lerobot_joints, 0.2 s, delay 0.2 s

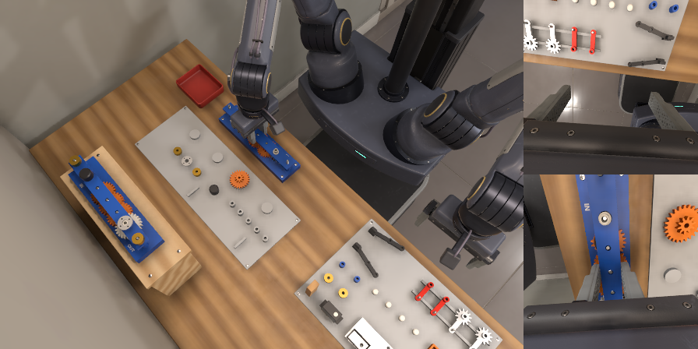R joints -17 17 4 110 -22 62 -55, 389 -132 56, 0 0 -100, 100 -5 0, 27. L joints 11 -4 1 98 -20 83 -8, 342 355 170, 0 0 -100, 0 -100 0, 110. Torso joints 381. Base. Camera 723 279 990, -26 -32 -91, -71 70 -4
{"right_j1.pos": -17.1, "right_j2.pos": 17.5, "right_j3.pos": 3.8, "right_j4.pos": 109.6, "right_j5.pos": -22.2, "right_j6.pos": 62.2, "right_j7.pos": -54.5, "right_grip.pos": 25, "left_j1.pos": 10.9, "left_j2.pos": -4.4, "left_j3.pos": 1.3, "left_j4.pos": 98.1, "left_j5.pos": -19.8, "left_j6.pos": 83.3, "left_j7.pos": -7.8, "left_grip.pos": 100, "t1.pos": 380.6, "forward.pos": 0.0, "left.pos": 0.0, "turn_left.pos": 0.0}

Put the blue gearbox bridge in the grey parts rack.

{"right_j1.pos": -17.2, "right_j2.pos": 17.0, "right_j3.pos": 3.9, "right_j4.pos": 109.3, "right_j5.pos": -22.0, "right_j6.pos": 62.9, "right_j7.pos": -54.6, "right_grip.pos": 19, "left_j1.pos": 10.9, "left_j2.pos": -4.5, "left_j3.pos": 1.3, "left_j4.pos": 98.1, "left_j5.pos": -19.8, "left_j6.pos": 83.3, "left_j7.pos": -7.8, "left_grip.pos": 100, "t1.pos": 380.6, "forward.pos": 0.0, "left.pos": 0.0, "turn_left.pos": 0.0}
